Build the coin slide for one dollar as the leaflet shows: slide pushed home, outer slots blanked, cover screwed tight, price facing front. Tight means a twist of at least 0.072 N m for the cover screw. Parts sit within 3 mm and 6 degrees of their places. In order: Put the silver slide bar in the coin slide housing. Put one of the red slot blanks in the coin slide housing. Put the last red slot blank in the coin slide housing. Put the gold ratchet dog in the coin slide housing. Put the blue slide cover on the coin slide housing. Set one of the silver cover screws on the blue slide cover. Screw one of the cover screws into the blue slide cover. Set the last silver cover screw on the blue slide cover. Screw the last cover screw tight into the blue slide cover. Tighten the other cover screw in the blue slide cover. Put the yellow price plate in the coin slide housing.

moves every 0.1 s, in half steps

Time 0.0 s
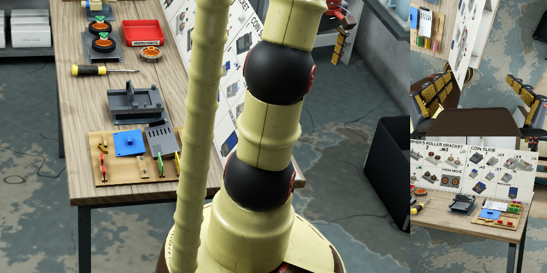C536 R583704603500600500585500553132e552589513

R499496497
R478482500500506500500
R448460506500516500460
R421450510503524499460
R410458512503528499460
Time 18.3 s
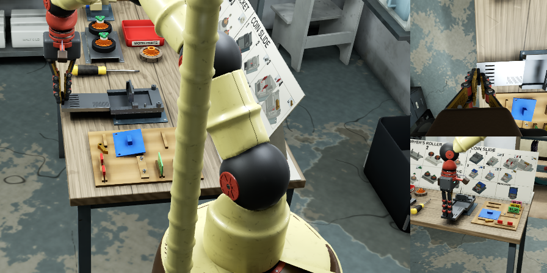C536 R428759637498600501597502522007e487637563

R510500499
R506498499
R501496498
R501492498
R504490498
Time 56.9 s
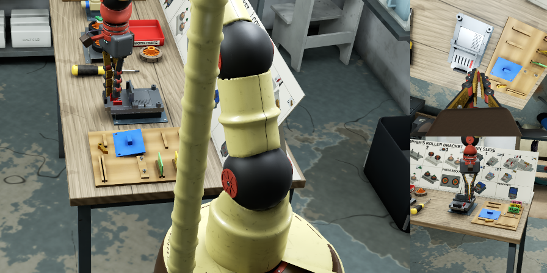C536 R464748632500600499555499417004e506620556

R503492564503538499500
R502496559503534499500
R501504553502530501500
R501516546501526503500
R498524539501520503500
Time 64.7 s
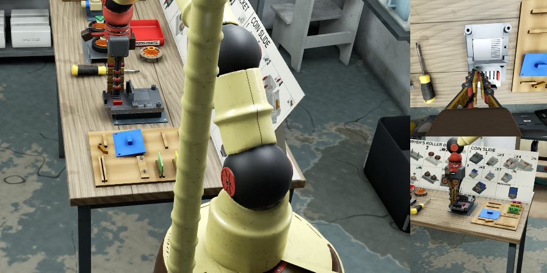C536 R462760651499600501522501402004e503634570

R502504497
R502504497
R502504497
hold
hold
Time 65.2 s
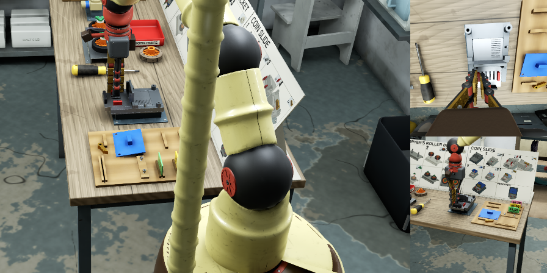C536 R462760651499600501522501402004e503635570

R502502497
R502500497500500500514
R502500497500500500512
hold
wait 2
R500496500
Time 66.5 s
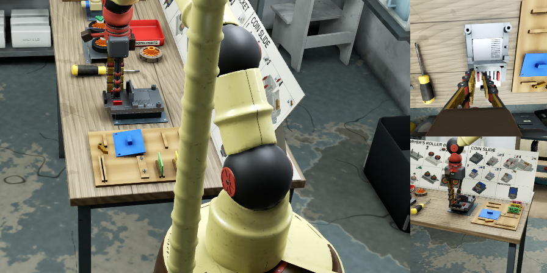C536 R462760651499600501522501402018e503635570

R501474498
R502474497
R502472497500498500500
R503470495498494499500
R502466489498490499500
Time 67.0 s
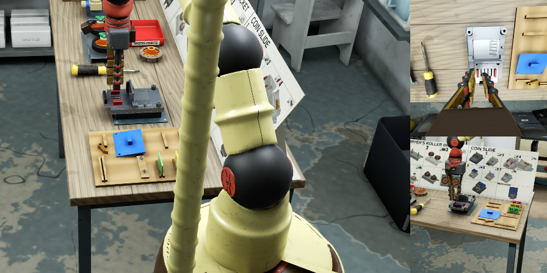C536 R462753650500600501525501403018e504632568

R502462487498488499500
R502472487498490499500
hold
hold
hold
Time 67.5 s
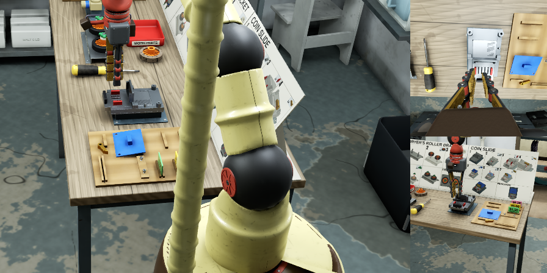C536 R462750649500600500530500405018e504629566

R501498484500486500518
R499498468500470500500
R499500458502462501500
R499500458502462501500
R500500457500464500500
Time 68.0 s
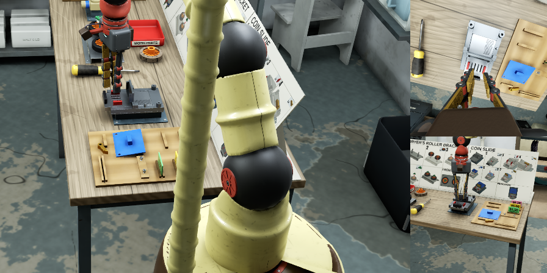C536 R462750641500600501555501416027e504625562

R497500457498464499500
R496500459500462500500
R499502458500462500500
R502502458500462500500
R502504458498464499500
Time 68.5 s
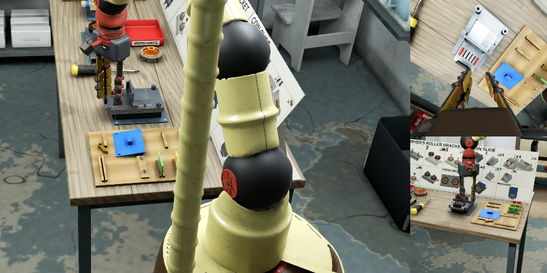C536 R461752630500600501579500439036e504620556

R501502460498464499500
R501502460499462502500
R501500460499462502500
R502498458500464500500
R499498458500464500500
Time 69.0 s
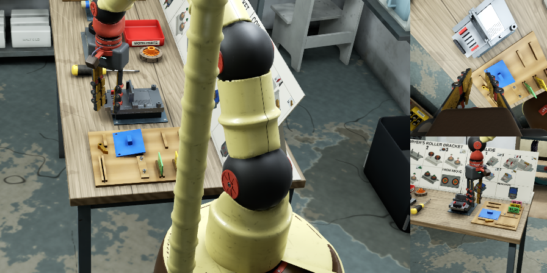C536 R460752620500600501595500468036e504617551

R498502456498462499500
R500502457498462499500
R501502460500462500500
R502502458499464502500
R501504460499464502500
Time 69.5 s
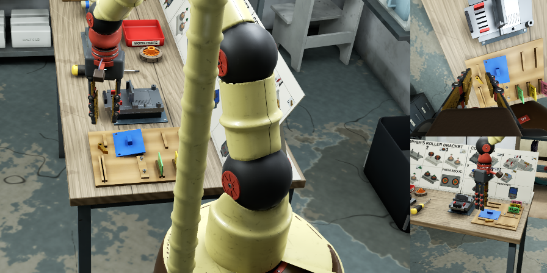C536 R460754609500600500600500502036e504614545

R501510462500468500500
R501516467500474500500
R498526470498480499500
R499532473497484501500
R501536474499484502500
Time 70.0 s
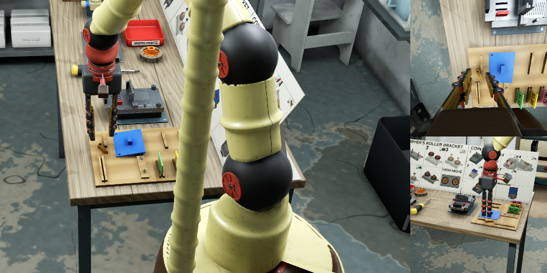C536 R459761601500600500597500522036e502614544

R501534477500486500500
R503518485500492500500
hold
R503496499
hold
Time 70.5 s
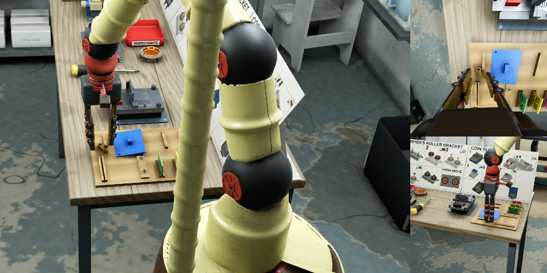C536 R459765598500600500596500527036e501616544

hold
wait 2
R503504499
R501510498
R501514498502498501500
R500512500
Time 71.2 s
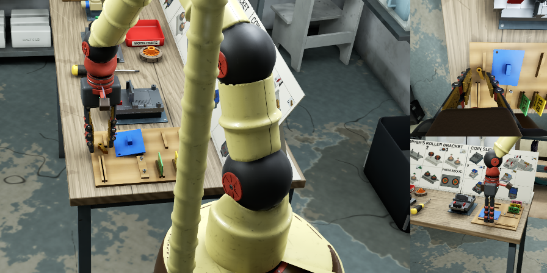C536 R458767598500600500596500528036e500617545

R503512499
R503510499
R503506499499500502500
hold
hold
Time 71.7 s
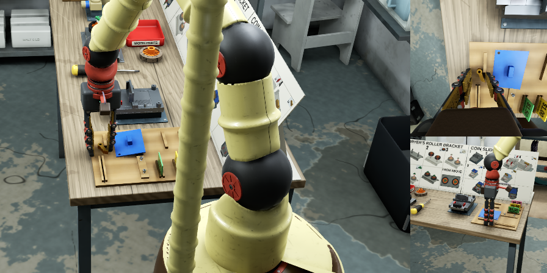C536 R458770598500600500596501528036e499619546

hold
R503496499502500501464
hold
hold
hold
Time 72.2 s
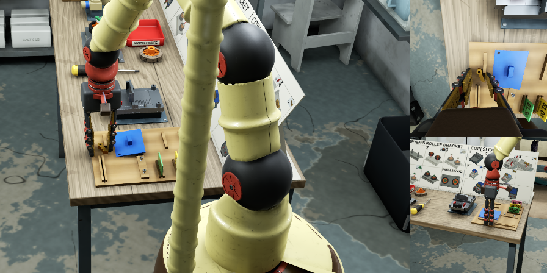C536 R458770598499600500596501528035e500618546

hold
hold
hold
hold
hold
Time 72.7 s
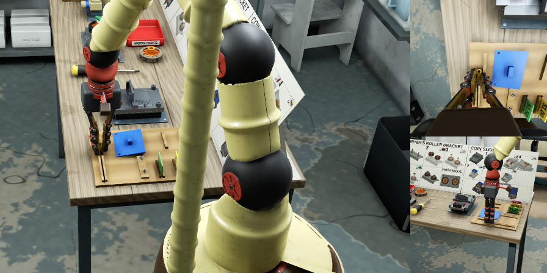C536 R458770598499600500596501528010e500618546

hold
hold
hold
hold
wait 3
R503488499
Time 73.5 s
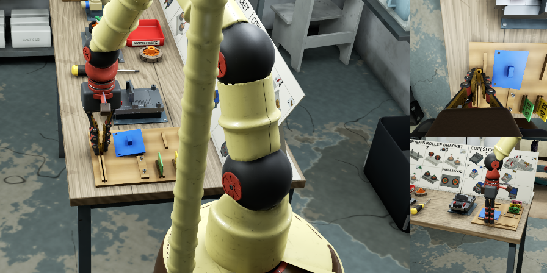C536 R458770598499600500596501528009e500618546

R503480499
R503474499
R503476499500498500500
R502478504500486500500
R503480507498474499500
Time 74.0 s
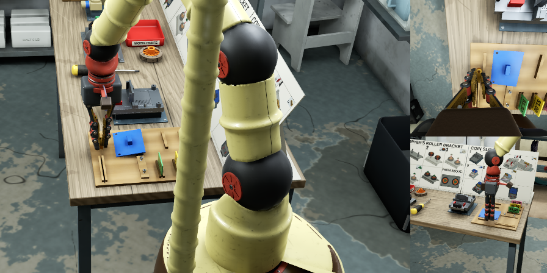C536 R458765599499600500595501532009e501616544

R505480511498466499500
R504482512500464500500
R504482512500462500500
R504480512500462500500
R504480512500462500500
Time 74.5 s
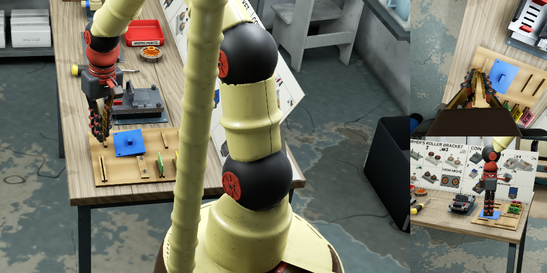C536 R459761602500600499580501560009e502615544

R504482512502464501500
R505482511500464500500
R505480511500464500500
R502480511500462500500
R502480511500462500500
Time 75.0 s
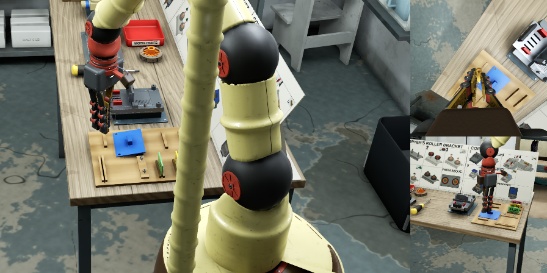C536 R459757605500600500556501583009e504614544

R502480511500464500500
R504480512502464501500
R502480511502462501500
R502480511500462500500
R502480511500464500500
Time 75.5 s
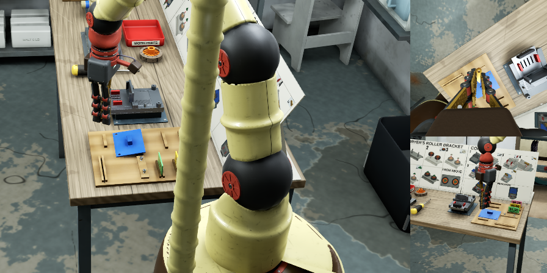C536 R459752608500600500525500597009e505612544

R504480512500464500500
R504480512500462500500
R505480511500462500500
R503482509500464500500
R502482511501464498500
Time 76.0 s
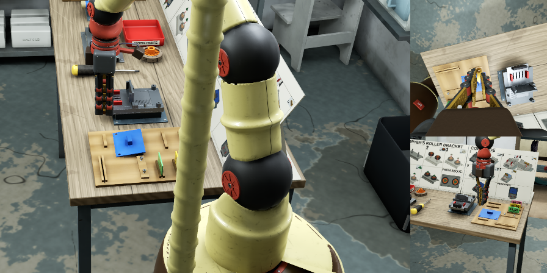C536 R459748611500600499492500600009e506612544

R504482512501462498500
R503484509500464500500
R503488507501478503500
hold
R503496499500500500500
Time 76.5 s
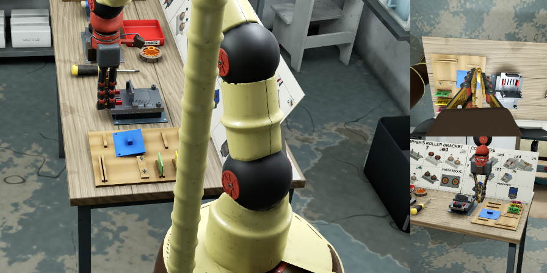C536 R459745613500600500469500595009e507611544

hold
hold
B500499500
B497492500
B493479500
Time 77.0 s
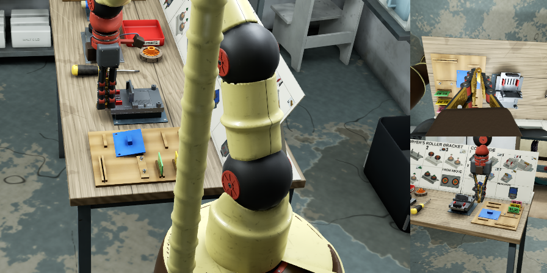C536 R459746613501600500469500595009e508611545

B489466500
R513494502 B487459500
B487462500
B490472500
B494483500
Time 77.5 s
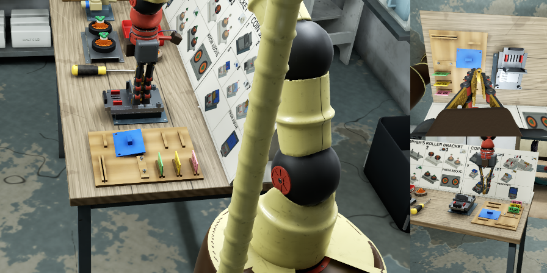C536 R483743619498600500469500595009e524612549

hold
hold
hold
hold
hold
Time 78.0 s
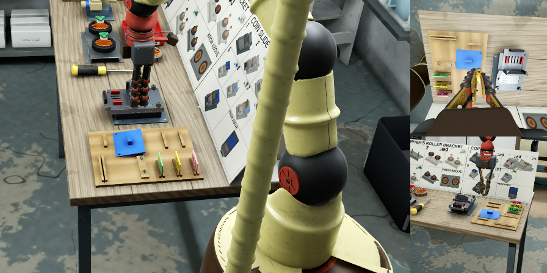C536 R479744618500600500469500595009e523613550

hold
hold
B500500500
hold
R497502501
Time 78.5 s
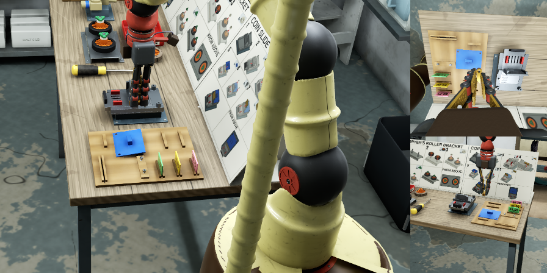C536 R479745618500600500469500595009e523613550

hold
hold
hold
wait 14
R496504509500486500500
R498504518500470500500
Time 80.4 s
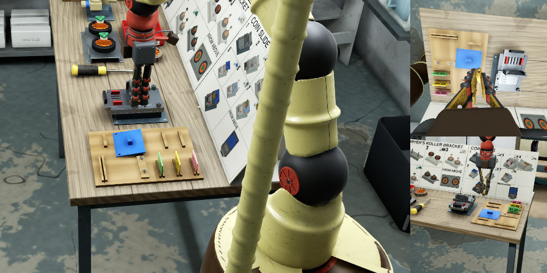C536 R479744619500600500463500593009e523613550

R500506522500464500500
R500506522500464500500
R498506521500464500500
R499506519501464498500
R502506518501464498500
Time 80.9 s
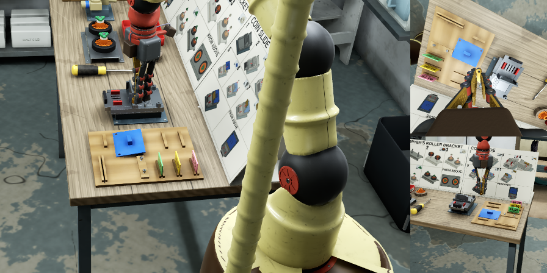C536 R480745624500600500435500576009e522616553

R501506520500464500500
R500506522500464500500
R499506519500464500500
R499506519500462500500
R499506519500462500500
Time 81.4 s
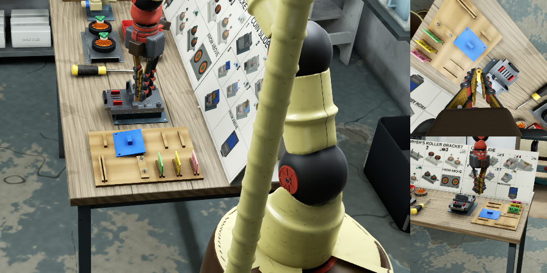C536 R481746628500600500413500550009e523617556

R498506521501464498500
R500506522501464498500
R501506520500464500500
R501506520500464500500
R501506520500464500500
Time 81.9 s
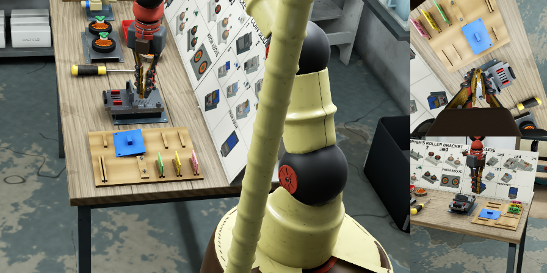C536 R482747633500600500402500520009e522620559

R499506519500464500500
R499506519500464500500
R498508521500464500500
R499510519500466500500
R499514519501468498500
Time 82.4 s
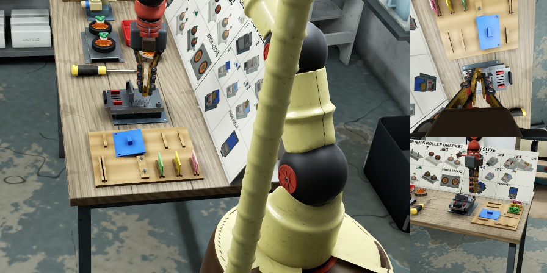C536 R483748638500600500401500488009e522622562

R498520518503474499500
R494528516500478500500
R494532513500480500500
R494532513500482500500
R496522509
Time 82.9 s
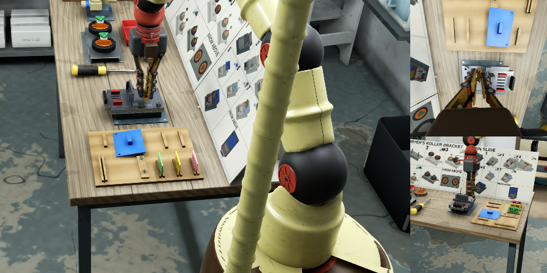C536 R483754642500600500405500469009e521627566

R498510503502496501500
hold
hold
hold
R496504502498500499500
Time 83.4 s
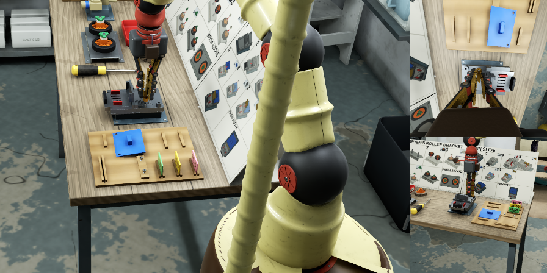C536 R483754642500600501405500469009e521627566

hold
hold
hold
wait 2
R494504501
R493508503
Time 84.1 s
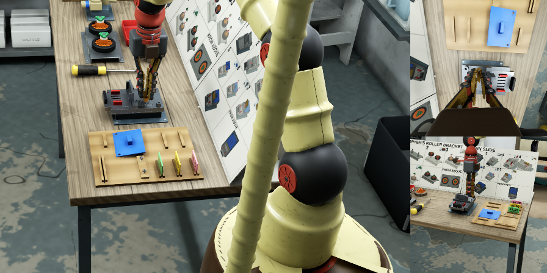C536 R483754642500600501405500469009e521627566

R493510503
hold
hold
hold
R494506501
R494508501
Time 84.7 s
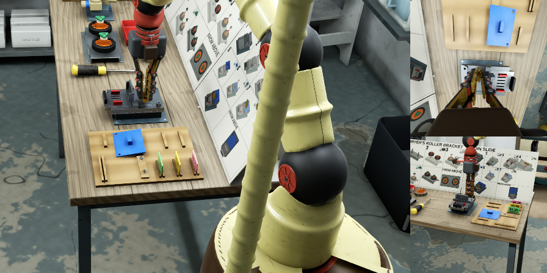C536 R482755642500600501405500469009e520628567

R497510501
R499510502
R499510502
R497508501
R497506501
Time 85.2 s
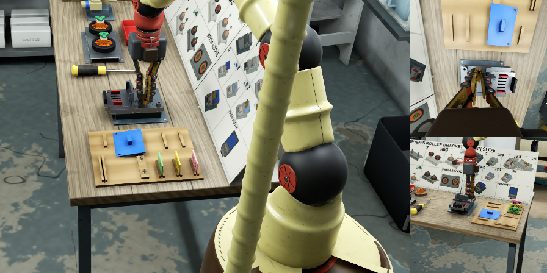C536 R482757642500600501405500469009e520629567

hold
R497504501
hold
hold
R498504499
R498506499
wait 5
R497504501
R498506499
